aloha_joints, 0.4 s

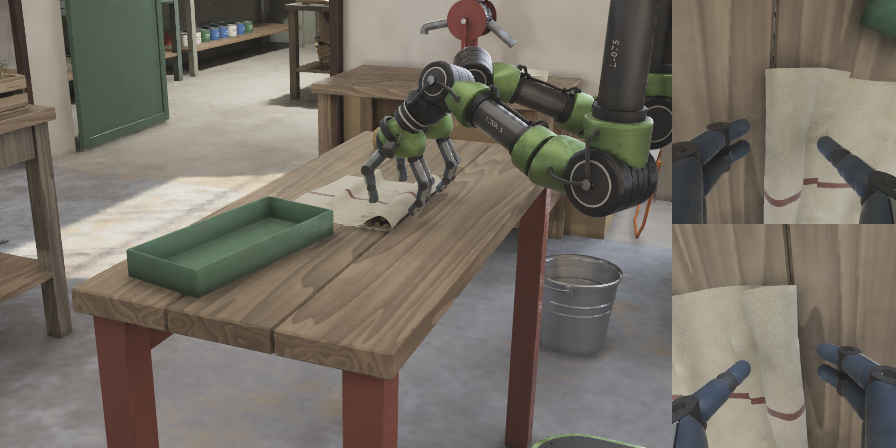R joints -26 -5 117 -20 -70 -154, 474 -73 39, 9 0 -100, -100 0 -9, 64, tips 0 -41 145, 12 40 146, -12 40 146. L joints -25 -6 117 -19 -70 -155, 472 79 39, 9 0 -100, 100 0 9, 64, tips 0 41 145, 12 -40 147, -12 -40 147. Torso joints 599. Base. Camera -87 1468 511, 41 -85 -33, -90 -44 -1
[-0.443, -0.103, 2.049, -0.335, -1.222, -2.702, 0.51, 0.000, 0.041, 0.145, 0.012, -0.040, 0.147, -0.012, -0.040, 0.147, -0.456, -0.091, 2.038, -0.341, -1.227, -2.696, 0.50, 0.000, -0.041, 0.145, 0.012, 0.040, 0.146, -0.012, 0.040, 0.146, 0.599, 0.000, 0.000, 0.000]

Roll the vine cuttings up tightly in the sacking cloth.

[-0.421, -0.052, 2.006, -0.281, -1.304, -2.737, 0.47, 0.000, 0.040, 0.146, 0.012, -0.039, 0.147, -0.012, -0.039, 0.147, -0.434, -0.041, 1.996, -0.287, -1.308, -2.731, 0.47, 0.000, -0.040, 0.145, 0.012, 0.038, 0.146, -0.012, 0.038, 0.146, 0.599, 0.000, 0.000, 0.000]
